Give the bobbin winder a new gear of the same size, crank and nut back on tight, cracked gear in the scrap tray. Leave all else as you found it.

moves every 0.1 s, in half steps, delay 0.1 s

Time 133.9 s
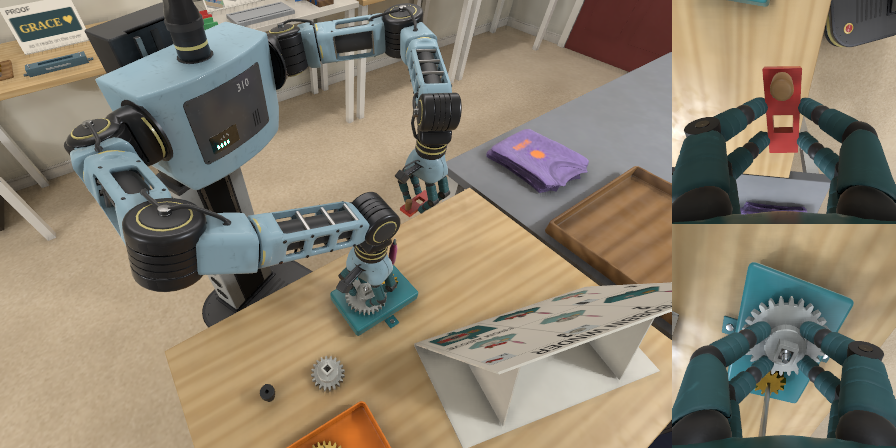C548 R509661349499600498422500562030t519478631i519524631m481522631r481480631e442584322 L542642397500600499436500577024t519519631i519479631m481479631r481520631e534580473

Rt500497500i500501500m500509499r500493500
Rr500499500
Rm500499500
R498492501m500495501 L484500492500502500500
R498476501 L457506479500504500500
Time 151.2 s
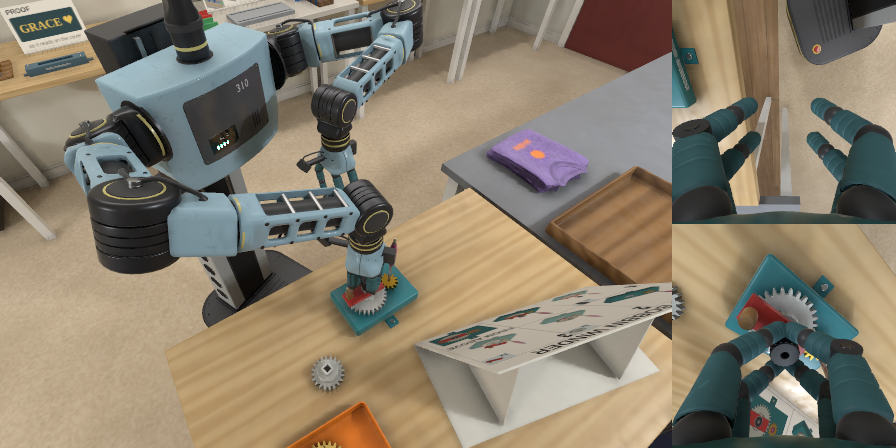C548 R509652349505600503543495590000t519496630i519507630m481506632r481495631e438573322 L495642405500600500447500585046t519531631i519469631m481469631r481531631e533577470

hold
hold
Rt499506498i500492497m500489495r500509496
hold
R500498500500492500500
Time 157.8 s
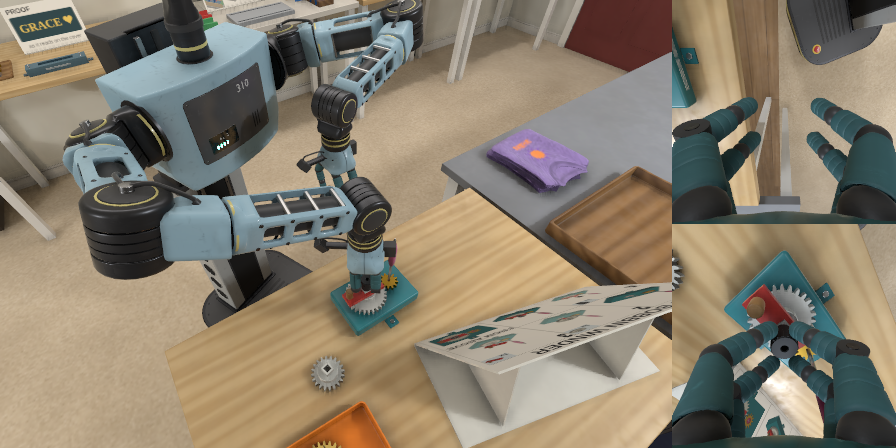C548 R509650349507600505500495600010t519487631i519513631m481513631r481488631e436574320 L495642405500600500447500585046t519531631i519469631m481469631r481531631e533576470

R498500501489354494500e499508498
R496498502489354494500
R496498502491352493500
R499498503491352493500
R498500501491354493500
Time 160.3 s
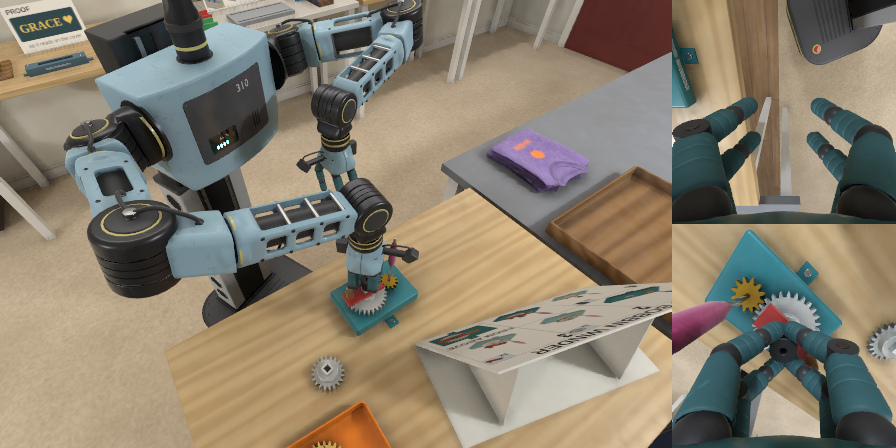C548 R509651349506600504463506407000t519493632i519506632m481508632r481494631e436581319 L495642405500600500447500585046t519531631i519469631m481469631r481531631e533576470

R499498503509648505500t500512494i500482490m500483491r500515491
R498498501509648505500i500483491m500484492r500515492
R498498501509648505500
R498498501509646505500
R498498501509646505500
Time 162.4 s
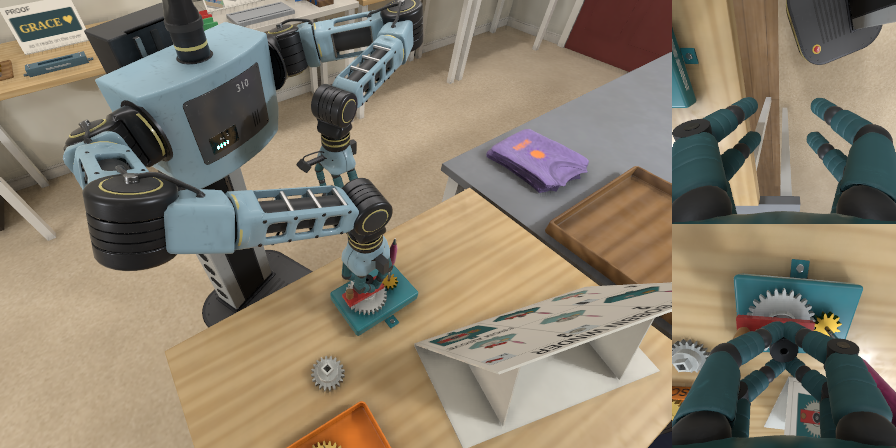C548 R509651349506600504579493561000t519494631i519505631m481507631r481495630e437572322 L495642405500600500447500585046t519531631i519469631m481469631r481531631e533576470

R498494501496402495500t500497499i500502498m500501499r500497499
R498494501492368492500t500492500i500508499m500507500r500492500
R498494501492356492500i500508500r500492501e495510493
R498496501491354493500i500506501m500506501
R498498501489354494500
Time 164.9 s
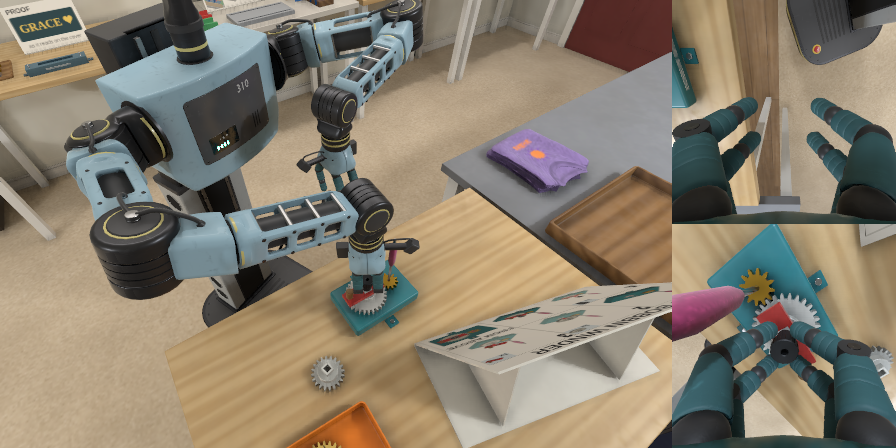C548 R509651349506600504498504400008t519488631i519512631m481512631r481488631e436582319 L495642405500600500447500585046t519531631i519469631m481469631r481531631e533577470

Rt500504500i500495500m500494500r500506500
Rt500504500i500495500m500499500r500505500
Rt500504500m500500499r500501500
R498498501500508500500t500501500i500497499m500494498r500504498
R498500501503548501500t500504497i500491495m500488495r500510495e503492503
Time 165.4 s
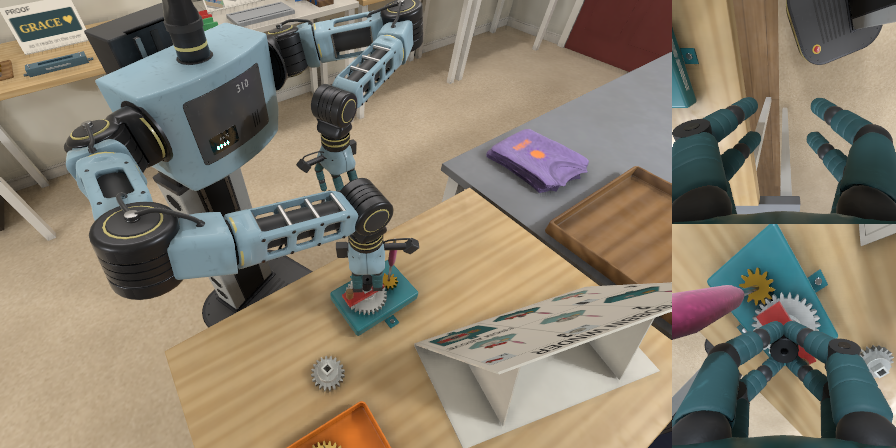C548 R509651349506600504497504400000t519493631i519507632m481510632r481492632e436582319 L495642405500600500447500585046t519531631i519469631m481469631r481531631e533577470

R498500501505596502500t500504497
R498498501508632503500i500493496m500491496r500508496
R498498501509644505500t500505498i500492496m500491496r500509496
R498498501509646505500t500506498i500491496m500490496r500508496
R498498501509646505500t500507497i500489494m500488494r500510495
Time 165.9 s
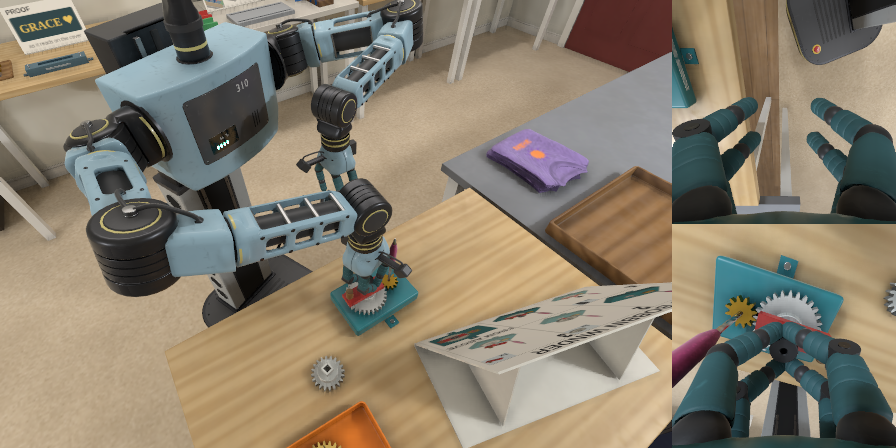C548 R509651349506600504427507432000t519493630i519505630m481505631r481496630e436581319 L495642405500600500447500585046t519531631i519469631m481469631r481531631e533576470

R498498501509648505500t500508496i500487493m500486493r500511494e504486505
R498500501509648505500t500509496i500486493m500484492r500513493
R498498501509648505500
R498500501509648505500
R498498501509646505500
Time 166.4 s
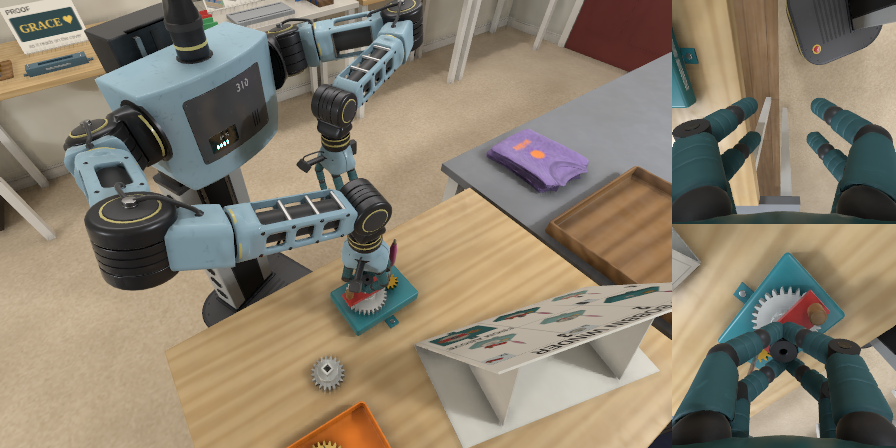C548 R509651349506600504407505536000t519494630i519505630m481506631r481496630e436578319 L495642405500600500447500585046t519531631i519469631m481469631r481531631e533576470

R498500501509646505500e505488507
R498500501509646505500
R498500501510648504500
R498498501510648504500
R498498501510648504500e505486507
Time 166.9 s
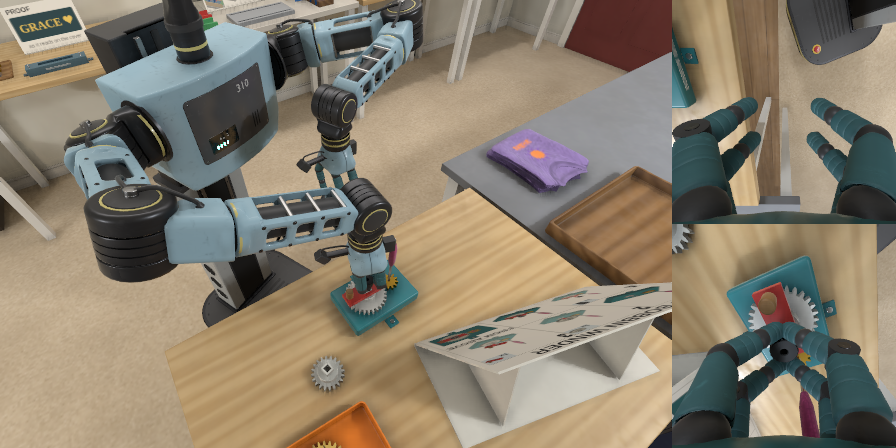C548 R509651349506600503492497600000t519494630i519505630m481506631r481496630e437576320 L495642405500600500447500585046t519531631i519469631m481469631r481531631e533576470

R498498501509648505500
R498498501509638505500
R498500501506598504500
hold
hold
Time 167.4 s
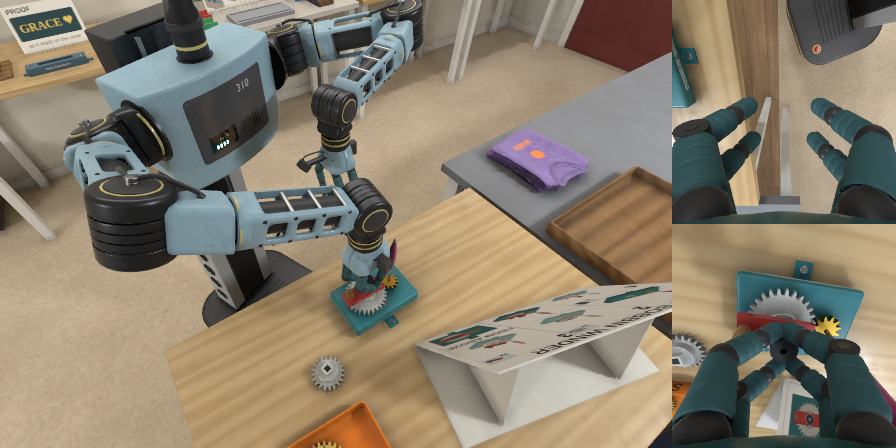C548 R509651349506600503577493563000t519493630i519505630m481506631r481496630e437573321 L495642405500600500447500585046t519531631i519469631m481469631r481531631e533576470

Rt500506498i500491496m500488494r500509496
hold
R498498501500492500500
R498496501498450496500t500503498i500495497m500493496r500505497
R498494501496404495500t500497500i500503500m500501499r500497500
R498494501492370492500t500493501i500508501m500507500r500492501
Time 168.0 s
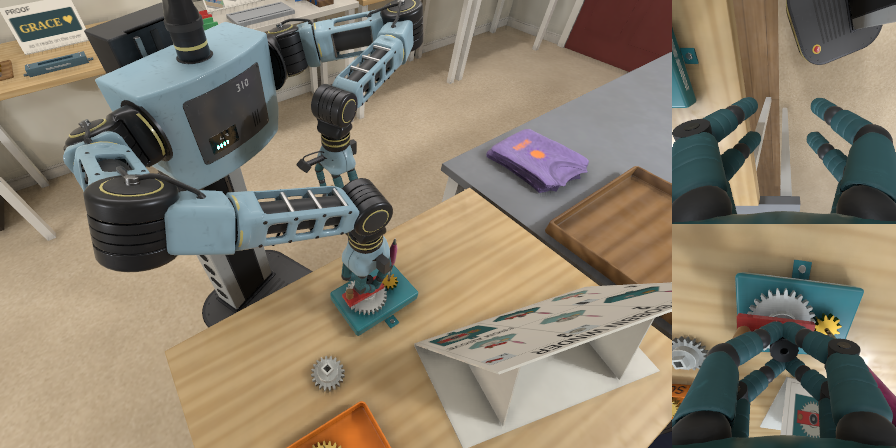C548 R509651349506600504574493567000t519493630i519505630m481506631r481495630e437573321 L495642405500600500447500585046t519531631i519469631m481469631r481531631e533576470

R498494501491356493500i500508501m500507500r500492501e496510495
R498496501491354493500
R498498501491352493500
R498498501489354494500
R498500501489352494500
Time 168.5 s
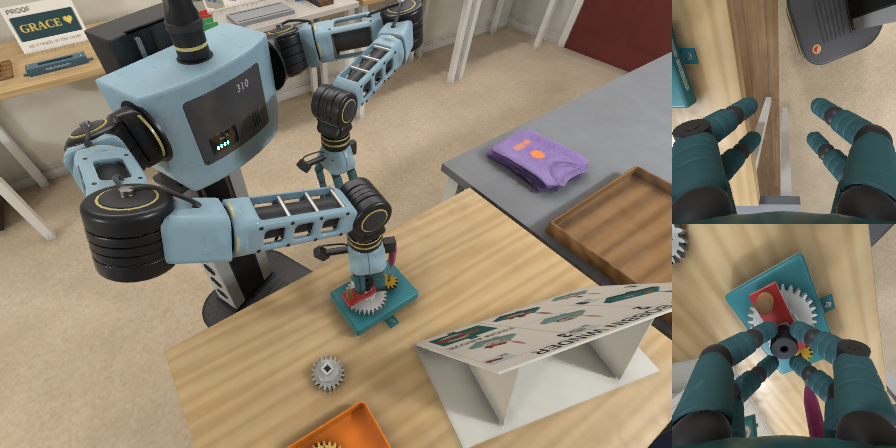C548 R509650349507600505478497598011t519487631i519513631m481513631r481487631e436575320 L495642405500600500447500585046t519531631i519469631m481469631r481531631e533577470

R496500502489354494500
R498500501491354493500e498512496
R498498501491354493500
R498498501490352491500
R496498502488352492500
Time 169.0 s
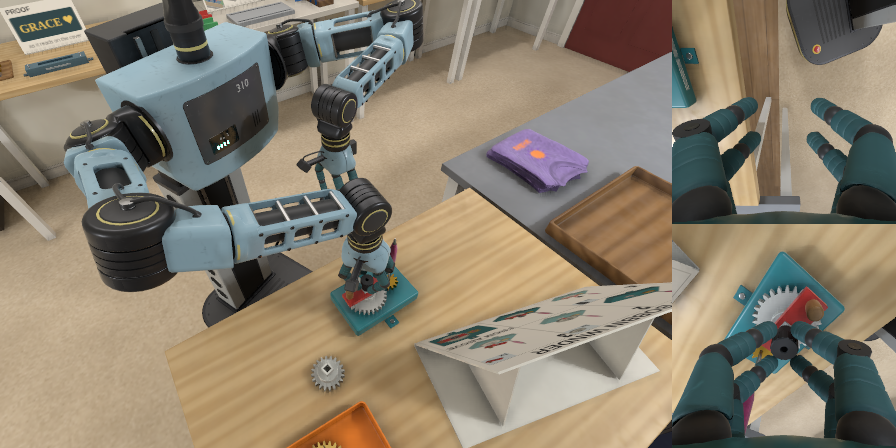C548 R509650349507600505403506523011t519487631i519514631m481514631r481486631e436578319 L495642405500600500447500585046t519531631i519469631m481469631r481531631e533576470

R498500501488352492500
R499500503489354494500e503506501
R498502501490354496500
R498504501490354496500
R498504501490362496500
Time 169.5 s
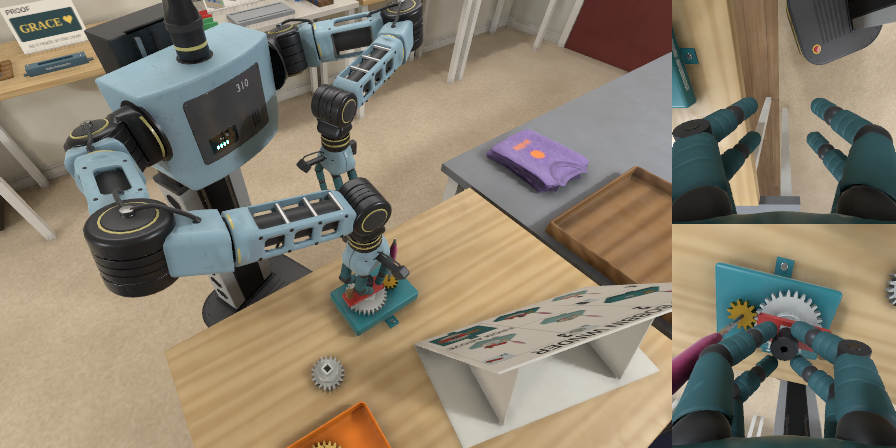C548 R509650349507600504437508422011t519487631i519514631m481514631r481486631e436580318 L495642405500600500447500585046t519531631i519469631m481469631r481531631e533576470

R499504503492402497500
hold
R498500501
R498498501500498500500
hold
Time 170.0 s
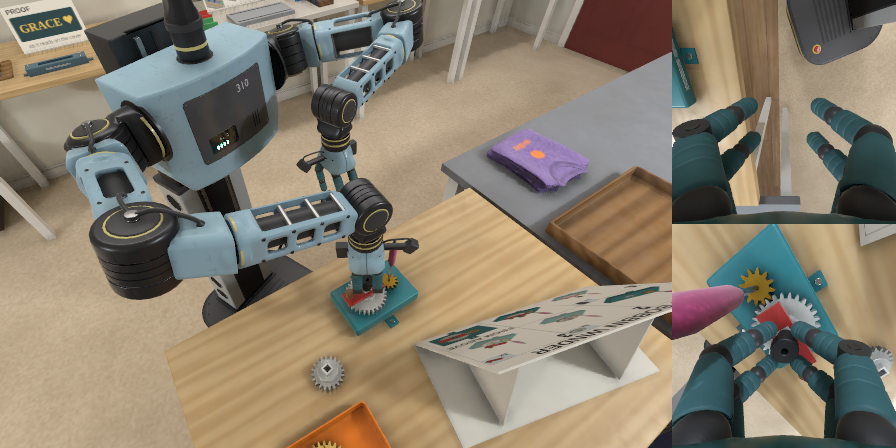C548 R509651349506600503498504400011t519487631i519514631m481514631r481486631e436582318 L495642405500600500447500585046t519531631i519469631m481469631r481531631e533576470

hold
Rt500506500i500494500m500495500r500505500
hold
Rt500506500i500494500m500495500r500505500
Rt500506500i500494500m500495500r500505500
R498500501500508500500m500495500r500505500
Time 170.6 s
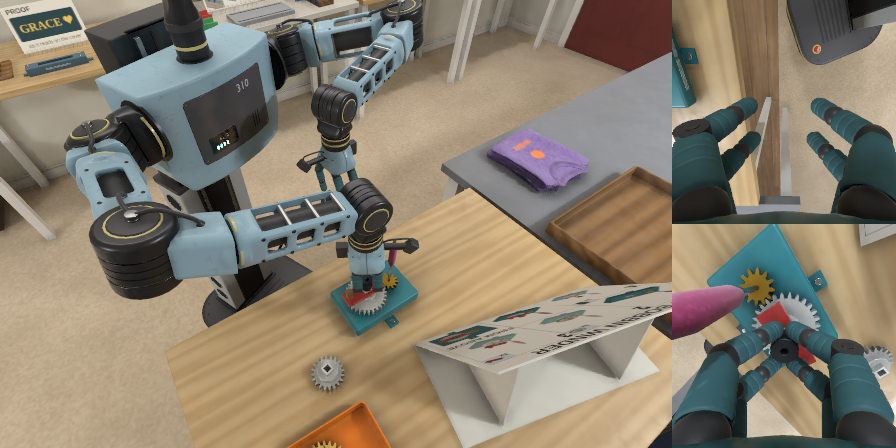C548 R509651349506600504498504400000t519493631i519508631m481509631r481491631e436582318 L495642405500600500447500585046t519531631i519469631m481469631r481531631e533576470

R498500501503550501500t500502499i500497499m500498499r500503499
R498500501506596504500t500505497i500492496m500493497r500507497e503494503
R498500501509630505500t500508495i500487493m500489494r500511494
R498498501509644505500t500510495i500485492m500486493r500512493
R498498501509648505500t500511495i500484492m500485493r500514493
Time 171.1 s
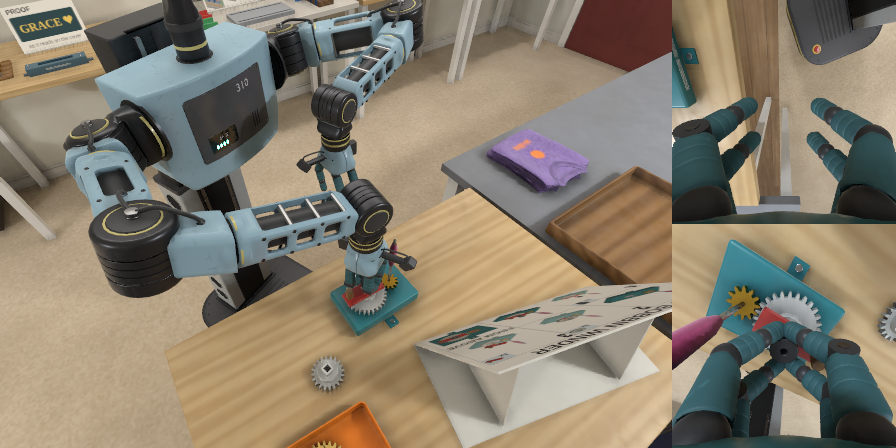C548 R509651349506600504444506417000t519495631i519506631m481507631r481495630e436581319 L495642405500600500447500585046t519531631i519469631m481469631r481531631e533576470

R498498501509648505500i500484492m500484493r500514493e504488505
R498498501509648505500m500485492
R498498501509646505500m500485492
R498498501509646505500
R498498501509646505500
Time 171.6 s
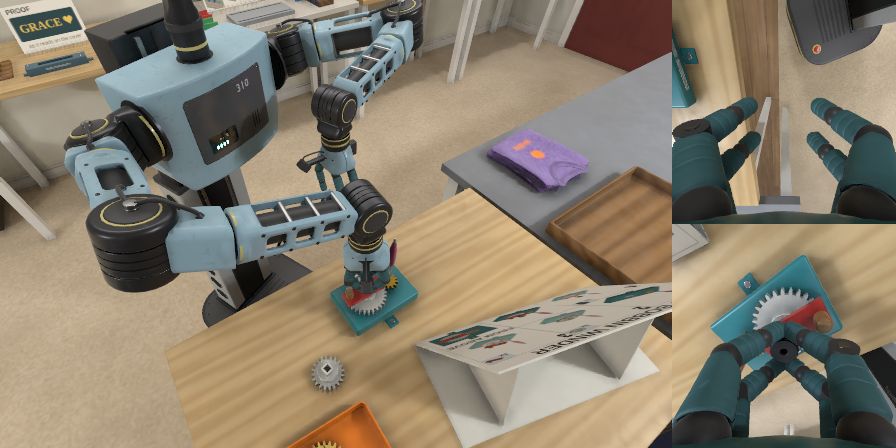C548 R509651349506600504401506515000t519495631i519506631m481506631r481495630e436579319 L495642405500600500447500585046t519531631i519469631m481469631r481531631e533576470

R498498501509648505500
R498498501509648505500e508486508
R498498501509648505500
R498498501509646505500
R498498501509646505500
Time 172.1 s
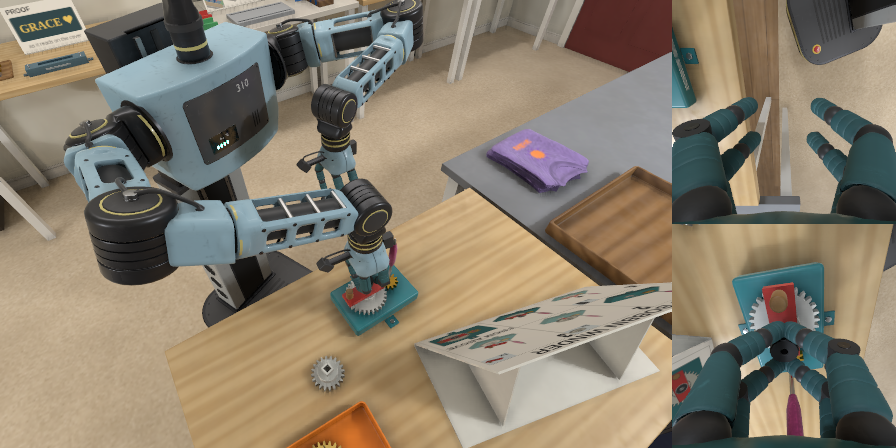C548 R509651349506600503470499595000t519495631i519506631m481506631r481495630e437576320 L495642405500600500447500585046t519531631i519469631m481469631r481531631e533576470

R498498501510648504500
R498498501510648504500e506484508
R498498501509640505500
R498498501506598504500
hold
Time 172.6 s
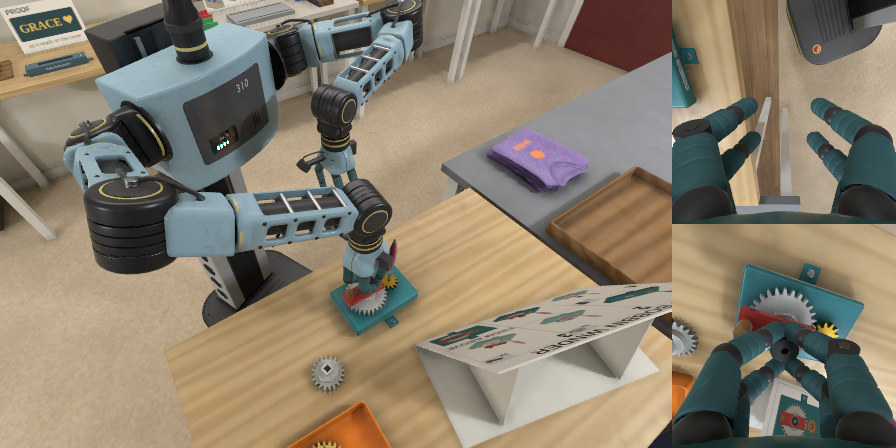C548 R509651349506600503571493570000t519495631i519506631m481506630r481495630e437573321 L495642405500600500447500585046t519531631i519469631m481469631r481531631e533576470

hold
Rt499508496i500488494m500490495r500509495
hold
R498498501500492500500t500507497r500509496
R498496501497452497500t500504498i500493496m500494497r500505497
R498494501495404493500t500497500i500501499m500502500r500497500
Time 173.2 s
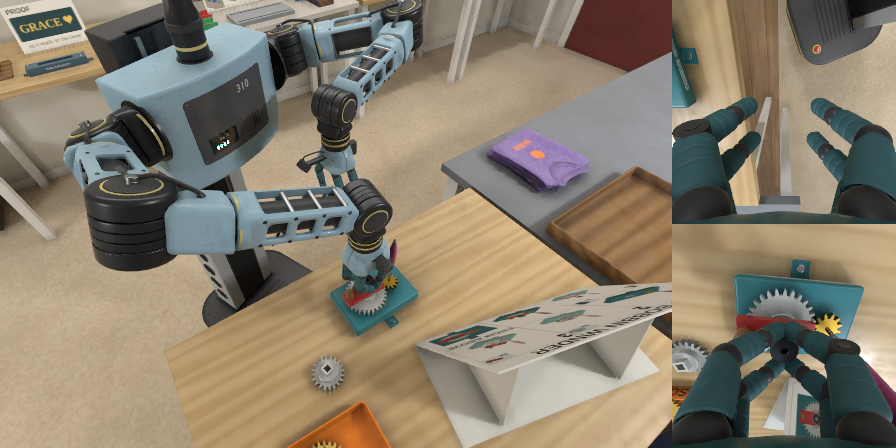C548 R509651349506600504578493562000t519495631i519506631m481506631r481495630e438572322 L495642405500600500447500585046t519531631i519469631m481469631r481531631e533577470

R498494501492368492500t500492500i500507500m500507500r500492501
R498494501492356492500t500492500i500507500m500508501
R498496501491354493500
R498498501489354494500r500497500
R499498503489352494500m500501500e502510499
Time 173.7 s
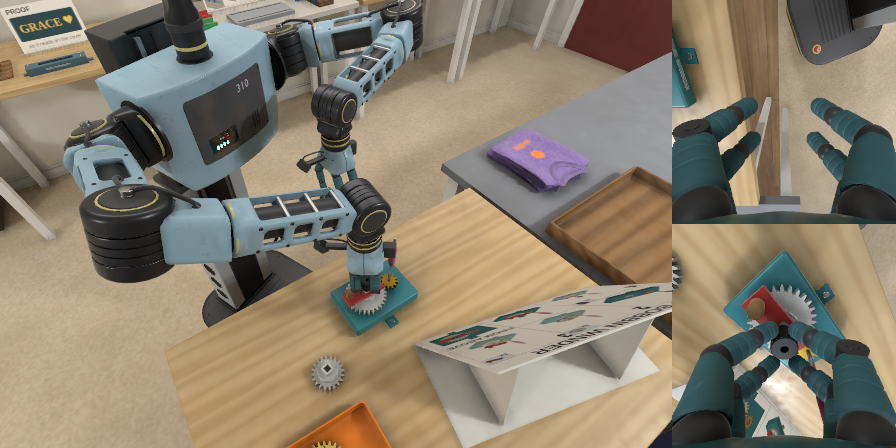C548 R509650349507600505500495600009t519487631i519513631m481513631r481488631e436576320 L495642405500600500447500585046t519531631i519469631m481469631r481531631e533577470

R496498502489352494500
R498498501489354494500
R498500501489354494500
R498500501489354494500
R498498501491352493500
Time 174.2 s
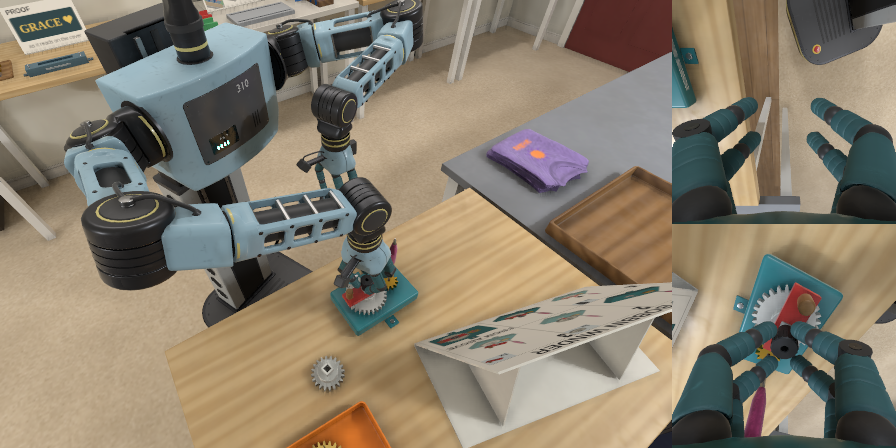C548 R509650349507600504410504544012t519486631i519514631m481514631r481486631e436578319 L495642405500600500447500585046t519531631i519469631m481469631r481531631e533577470

R498498501491352493500e499506498
R498500501491354493500
R498500501489354494500
R498502501489354494500
R498504501489352494500
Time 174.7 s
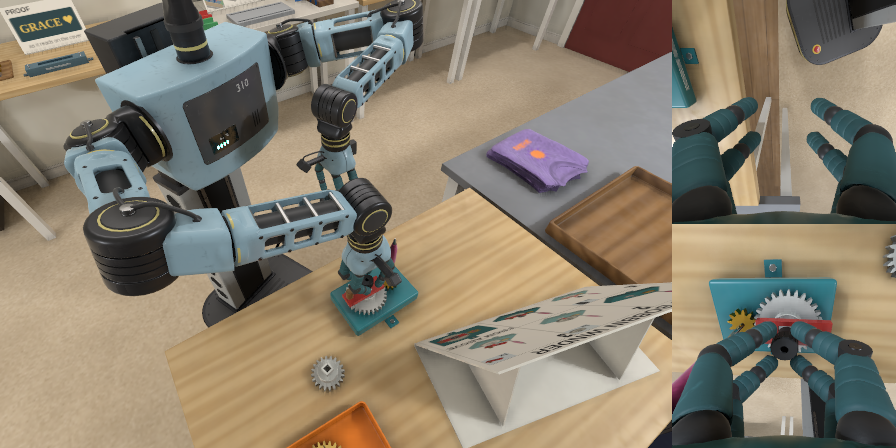C548 R509650349507600505422508438012t519486631i519514631m481514631r481486631e436580318 L495642405500600500447500585046t519531631i519469631m481469631r481531631e533576470

R499506503490362496500
R499504503492402497500
hold
hold
R498498501500498500500
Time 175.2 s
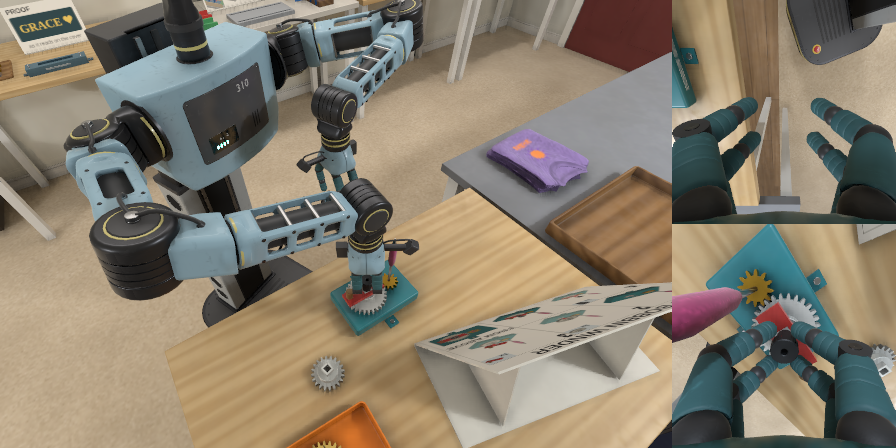C548 R509651349506600503497504400012t519486631i519514631m481514631r481486631e436582318 L495642405500600500447500585046t519531631i519469631m481469631r481531631e533576470

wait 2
Rt500504500i500495500m500495500r500504500
hold
Rt500504500i500495500m500495500r500504500
Rt500504500i500495500m500495500r500505500
Rt500504500i500495500m500499500
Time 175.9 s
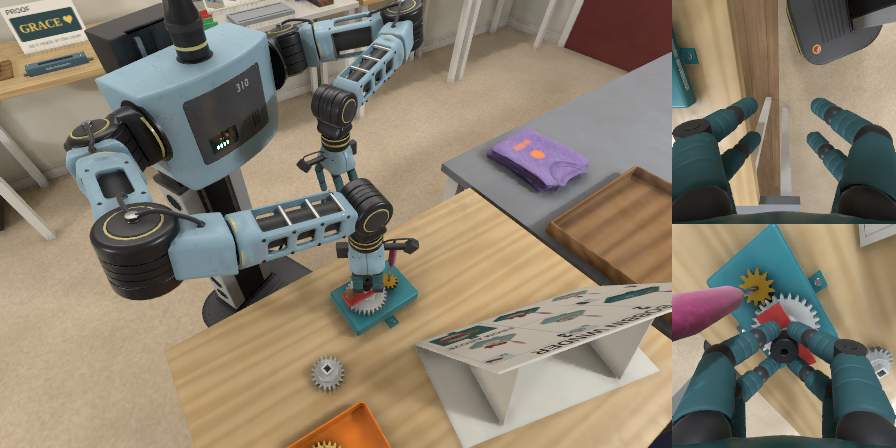C548 R509651349506600503498504400004t519490631i519510631m481510631r481489631e436582318 L495642405500600500447500585046t519531631i519469631m481469631r481531631e533576470

Rt500504500i500495500r500505500
R498500501500508500500t500501500i500498499m500496499r500502499
R498500501503550501500t500503498i500493496m500490496r500507496e503494503
R498500501506596504500t500507496i500488493m500485493r500512493
R498500501509632505500t500509495i500485492m500483491r500515492
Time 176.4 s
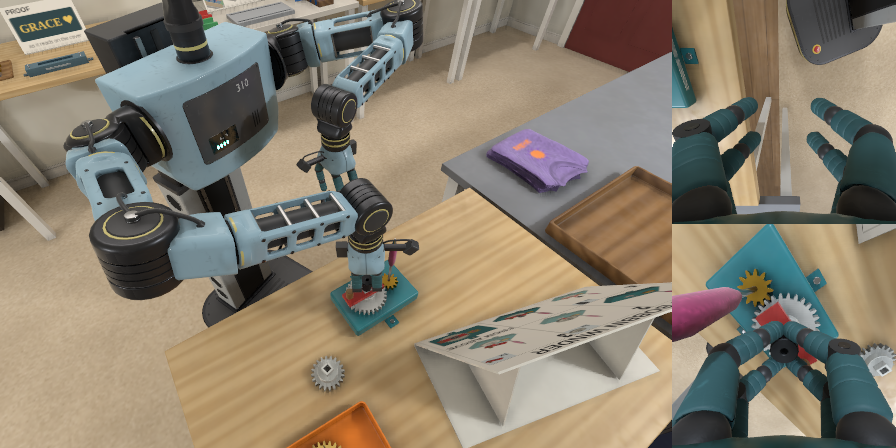C548 R509651349506600503489504401000t519493631i519506631m481508631r481492631e436582319 L495642405500600500447500585046t519531631i519469631m481469631r481531631e533576470

R498498501509644505500m500485492
R498498501509646505500t500509496e502486504
R499498503509646505500
R499498503509648505500
R499498503509648505500r500511495
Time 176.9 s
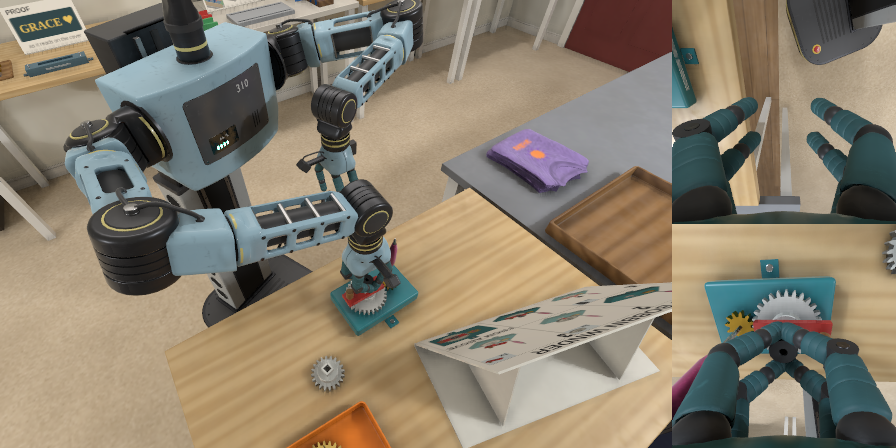C548 R509652349506600504409507460000t519495630i519502629m481505630r481497629e436580319 L495642405500600500447500585046t519531631i519469631m481469631r481531631e533576470

R498498501509648505500
R498498501509646505500
R498498501509646505500
R498500501509646505500
R498500501509648505500m500484492e505486507
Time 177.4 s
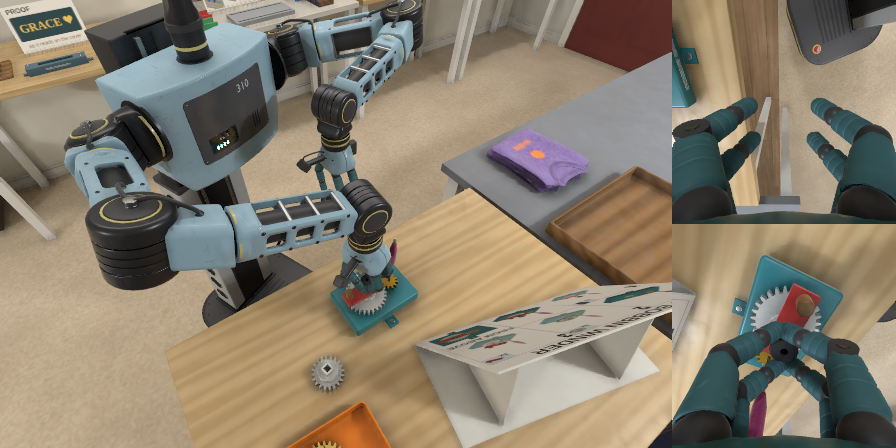C548 R509651349506600504424502565000t519494630i519503629m481506631r481495629e436578319 L495642405500600500447500585046t519531631i519469631m481469631r481531631e533576470

R498500501509648505500
R498498501509648505500
R498498501509648505500
R498500501510648504500
R498500501509638505500e506484508
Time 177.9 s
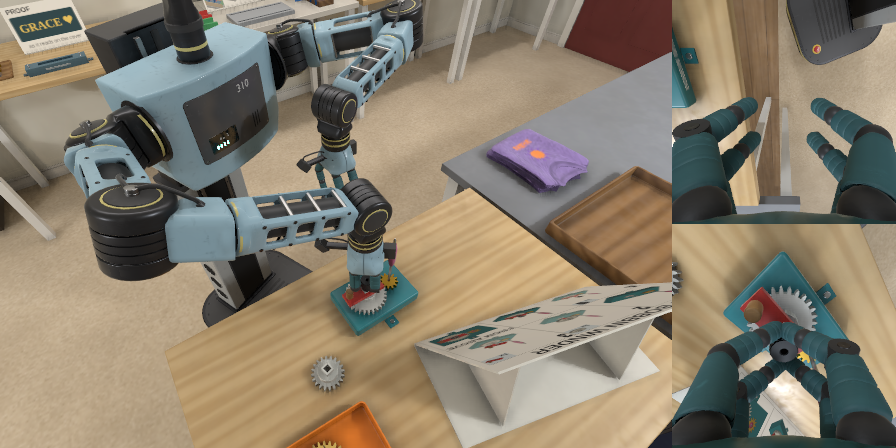C548 R509651349506600503525495597000t519493631i519504629m481506631r481495629e437575321 L495642405500600500447500585046t519531631i519469631m481469631r481531631e533576470

R498498501508596503500
R498498501503550503500
hold
Rt499507497i500492496m500489495r500508496
hold
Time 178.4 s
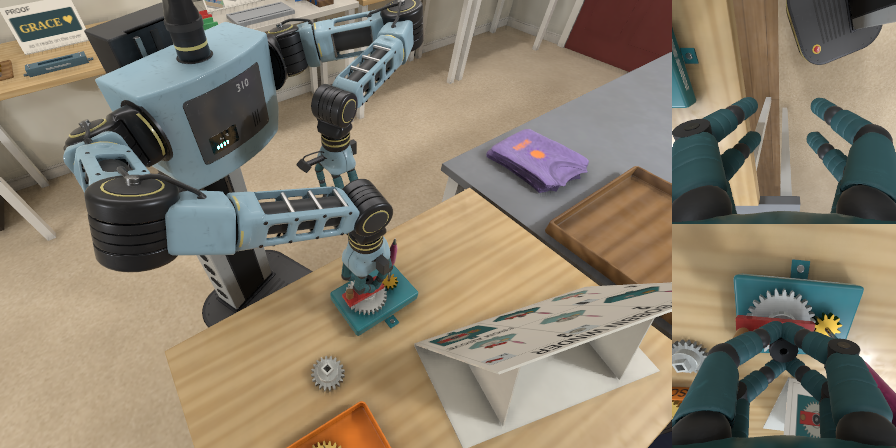C548 R509651349506600504579493561000t519493631i519504630m481506631r481495629e438573322 L495642405500600500447500585046t519531631i519469631m481469631r481531631e533576470

R498498501499492498500
R498496501498450496500t500503498i500496498m500493496r500504498
R498494501495402493500t500497499i500504500m500501499r500496500
R498494501492368492500t500494500i500509501m500507500r500492501
R497496499491356493500t500494500r500492501
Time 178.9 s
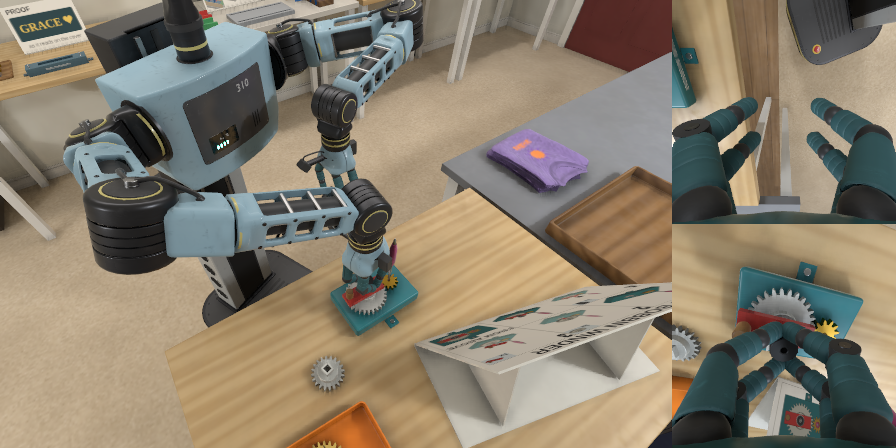C548 R509651349506600504561493579000t519492630i519505630m481507631r481494630e437573321 L495642405500600500447500585046t519531631i519469631m481469631r481531631e533576470

R498496501491354493500t500495501i500507501
R498498501489354494500t500498501i500503501r500497501
R499498503489354494500
R496498502489354494500m500501500e499508498
R496500502489352494500
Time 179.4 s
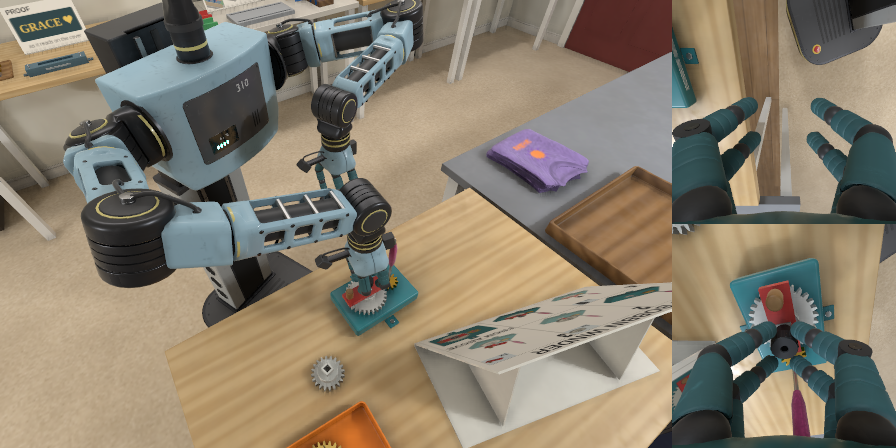C548 R509650349507600504457499590012t519486631i519514631m481513631r481486631e436577319 L495642405500600500447500585046t519531631i519469631m481469631r481531631e533576470

R498500501491352493500
R498500501491352493500
R498498501491354493500
R498500501488354492500
R498498501488354492500e503502501
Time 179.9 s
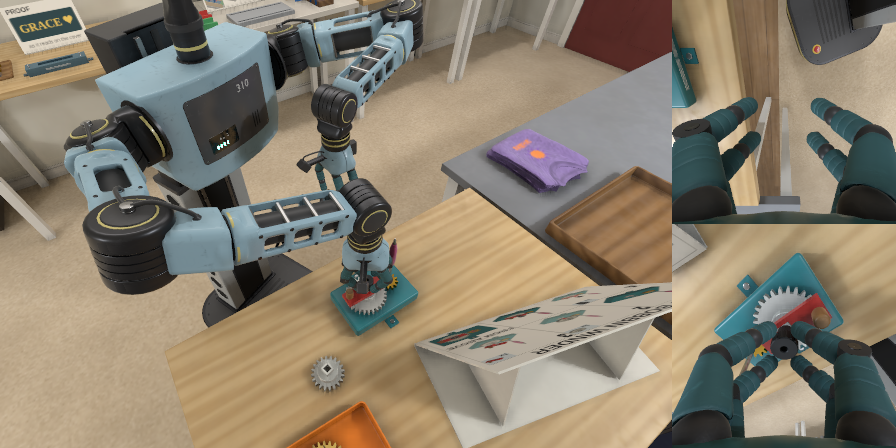C548 R509651349507600505400507500012t519486631i519514631m481514631r481486631e436580319 L495642405500600500447500585046t519531631i519469631m481469631r481531631e533576470

R498500501489354494500
R498502501490354496500
R499504503490352496500
R498504501490360496500
R498502501492402497500
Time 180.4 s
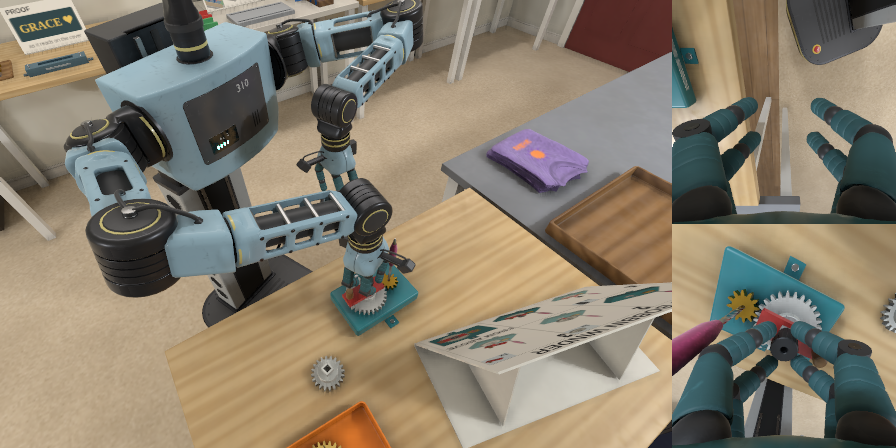C548 R509651349506600504456506410012t519486631i519514631m481514631r481486631e436581318 L495642405500600500447500585046t519531631i519469631m481469631r481531631e533576470

hold
R498500501
R498500501500498500500
hold
hold
Rt500506500i500494500m500495500r500505500
